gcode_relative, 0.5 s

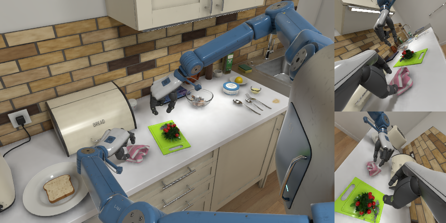R 585 -510 1084, 11 -18 -98, 88 47 1, 23, tips 21 36 177, 21 98 178, 9 62 106, -14 57 94, -30 55 85. L 709 -344 970, -12 -52 -84, 17 83 -54, 28, tips 21 -32 177, 21 -101 178, 9 -62 105, -14 -57 94, -30 -55 85. Camera 370 439 1765, 16 -80 -58, -98 -19 -2

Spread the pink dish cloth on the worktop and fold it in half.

T1 G91 G1 X0.0 Y0.1 Z0.1 A0.0 B0.0 C0.0 S23.3
T2 G91 G1 X-0.6 Y-1.0 Z-2.3 A0.1 B-0.3 C-0.1 S28.2
